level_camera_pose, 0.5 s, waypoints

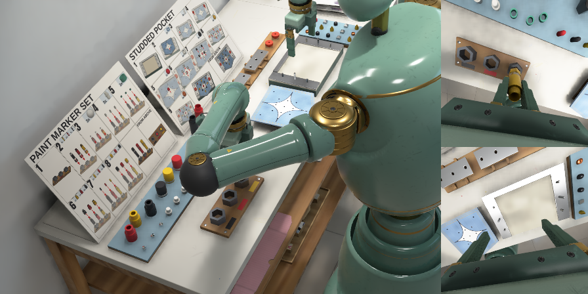R 112 1236 1710, 0 100 0, 58 0 81, 110. L -96 1269 1263, 0 100 -1, 37 1 93, 24. Base. Camera 1379, -8 69 72, 99 11 0
R528809678500600500558500581110 L476817566500600499537501593024 B500500500

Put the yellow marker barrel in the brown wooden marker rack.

L476818566500600499537501593000
